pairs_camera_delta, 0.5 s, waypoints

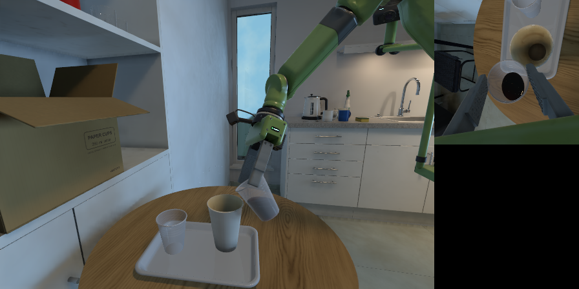R 65 81 433, -35 92 -19, -17 14 98, 62. Camera 1130, -3 -98 -22

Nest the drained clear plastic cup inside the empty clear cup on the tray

position x=-22 y=+2 z=+4 rotation rx=-7.9 ry=+13.5 rz=-13.3 grip=-1
